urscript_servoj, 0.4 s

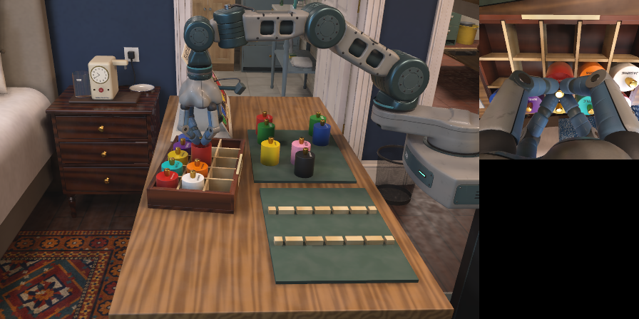R joints 26 -36 53 47 7 80 -35, 719 3 118, -1 -2 -100, 79 61 -2, 9, tips 0 -14 155, 14 0 154, 0 14 154, -13 0 154. Torso joints 594. Base. Camera 684 1111 585, -5 -90 -43, -100 4 2
servoj([0.4473, -0.6210, 0.9265, 0.8246, 0.1244, 1.4050, -0.6040])
rq_move(241)
set_thumb([0.000, -0.014, 0.155])
set_index([0.014, 0.000, 0.154])
set_middle([0.000, 0.014, 0.154])
set_ring([-0.013, 0.000, 0.154])
set_torso([0.594])
set_base([0.000, 0.000, 0.0000])

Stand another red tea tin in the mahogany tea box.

servoj([0.4582, -0.6317, 0.9376, 0.8405, 0.1051, 1.3778, -0.5844])
rq_move(255)
set_thumb([0.000, -0.008, 0.152])
set_index([0.004, 0.000, 0.149])
set_middle([0.000, 0.004, 0.148])
set_ring([-0.004, 0.000, 0.148])
set_base([0.000, 0.000, 0.0001])
